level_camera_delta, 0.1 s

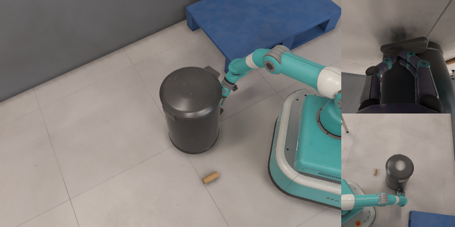R 80 1295 810, -50 82 -28, 49 0 -87, 5, tips 0 -10 122, 10 9 123, -10 9 123. Camera 1360, -9 86 51, 99 10 0

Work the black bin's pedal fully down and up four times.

R500522500500500500501t500500500i500500499m500500499
